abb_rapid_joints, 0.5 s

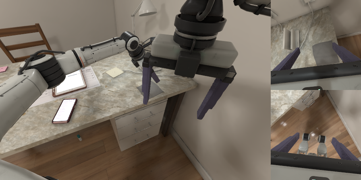R joints 110 11 -81 95 -69 100 -93, 372 10 268, 0 0 -100, 0 -100 0, 128. L joints 80 29 -77 65 74 -58 -12, 718 143 123, 52 -28 -81, -69 -69 -20, 128. Torso joints 283. Camera 148 29 508, 69 26 -67, 35 -94 0
T_ROB_R: MoveAbsJ [109.9,11.2,-81.2,94.8,-69.1,100.4,-93.0], vmax, fine, tool0;
T_ROB_R: g_MoveTo 128.0;
T_ROB_L: MoveAbsJ [80.5,28.5,-77.0,65.0,74.3,-58.3,-12.4], vmax, fine, tool0;
T_ROB_L: g_MoveTo 128.0;
Set_torso [283.0];

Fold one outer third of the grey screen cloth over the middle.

T_ROB_L: MoveAbsJ [83.9,24.1,-79.4,54.2,84.3,-64.8,-10.0], vmax, fine, tool0;
